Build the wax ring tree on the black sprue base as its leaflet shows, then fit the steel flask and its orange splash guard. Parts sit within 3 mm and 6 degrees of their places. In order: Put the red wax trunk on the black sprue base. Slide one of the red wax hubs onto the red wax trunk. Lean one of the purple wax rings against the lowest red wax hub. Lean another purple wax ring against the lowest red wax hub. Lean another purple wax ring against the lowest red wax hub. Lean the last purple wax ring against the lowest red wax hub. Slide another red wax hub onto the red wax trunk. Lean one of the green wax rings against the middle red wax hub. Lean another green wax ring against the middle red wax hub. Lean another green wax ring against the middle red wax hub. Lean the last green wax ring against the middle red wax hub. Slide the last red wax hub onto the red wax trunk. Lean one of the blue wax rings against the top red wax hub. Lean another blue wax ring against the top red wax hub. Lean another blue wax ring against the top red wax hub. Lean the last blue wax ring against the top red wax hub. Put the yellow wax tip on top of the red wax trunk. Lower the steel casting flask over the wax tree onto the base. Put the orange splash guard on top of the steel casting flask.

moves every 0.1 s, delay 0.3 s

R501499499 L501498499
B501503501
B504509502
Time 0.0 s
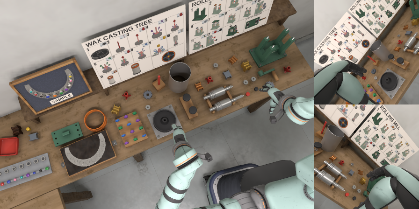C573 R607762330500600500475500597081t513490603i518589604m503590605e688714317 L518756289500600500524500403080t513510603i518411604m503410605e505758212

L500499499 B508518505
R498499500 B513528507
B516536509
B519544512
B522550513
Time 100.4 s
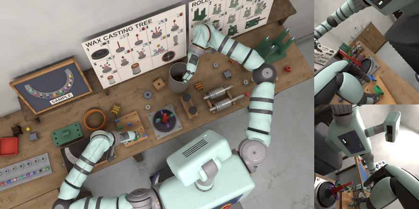C573 R527774359462587468481459411018t513519604i513560606m505537562e603748351 L470816300518598506410519461018t512482605i513439606m505463562e408781226

L502507499502499498500
L502509500
L503510500
L503508500
L502506500
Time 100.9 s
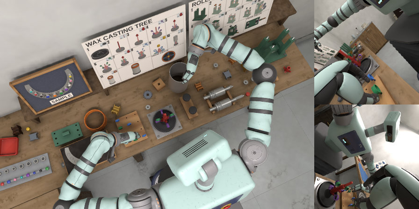C573 R527774359462587468481459411018t513519604i513560606m505537562e603748351 L471819301519598508410521461018t512482605i513439606m505463562e409783225

hold
hold
L501499499
hold
Lt500496500i499505500
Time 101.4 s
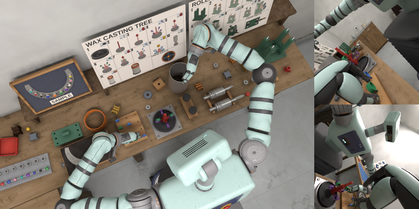C573 R527774359462587468481459411018t513519604i513560606m505537562e603748351 L471823301519598508410521461018t512482605i513439606m505463562e409785225

Lt500494500i499507500
Li500508500
Lt500495500i501508500
Lt500495500
Lt500497499i500505498m500500499
L500497499m500500498
L501488499500502501500i501505498
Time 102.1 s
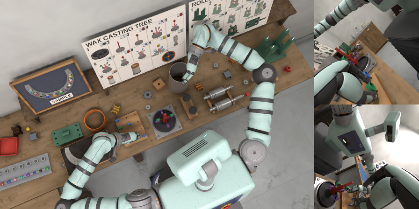C573 R527774359462587468481459411018t513519604i513560606m505537562e603748351 L471823301519598508410521461009t513477605i513447607m505463562e409785225

L503479500500506503500i501504499m500500498
L509473500499515508500
L517472500499524513500
L527473502501528515500
L535474502502528516500
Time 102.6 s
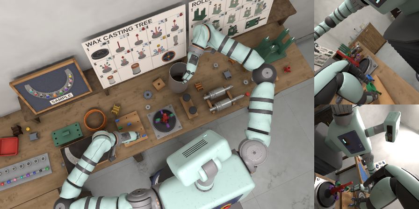C573 R527774359462587468481459411018t513519604i513560606m505537562e603748351 L472817301516598506407517467009t512477605i513448606m505463560e408782231

L540476502504528516500
L544478503506529515500
L545481504507528513500
L543486505508528512500
L539491506510528511500
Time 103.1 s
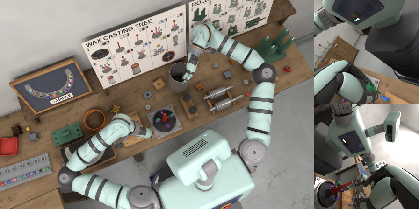C573 R527774359462587468481458411018t513519604i513560606m505537562e603748351 L488804302490599509403488519009t512477605i513448606m505463560e416774268

L534495507512529510500
L524501509513529509500t501497499i500503499m500500499
L515507511513527507500
L505510511510519504500
L498510509506511502500e503518502
